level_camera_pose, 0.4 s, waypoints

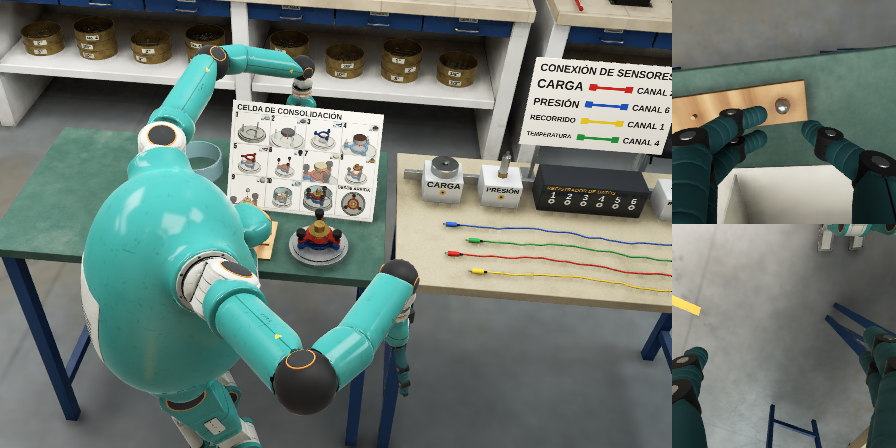R 146 1099 836, 0 100 0, -42 0 91, 126, tips 0 -75 146, 12 74 147, -12 74 147. L -61 1189 1756, -2 100 0, 97 2 -23, 29, tips 0 24 146, 12 -22 146, -12 -22 146. Base. Camera 1260, 3 66 75, 100 -4 0
R537775459500600500458500591126t500500500i500500500m500500500 L485797689498600500597502477029t500500500i500500500m500500500 B500500500

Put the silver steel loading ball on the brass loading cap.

L485799689498600500597502477029t500499500i500501500m500501500
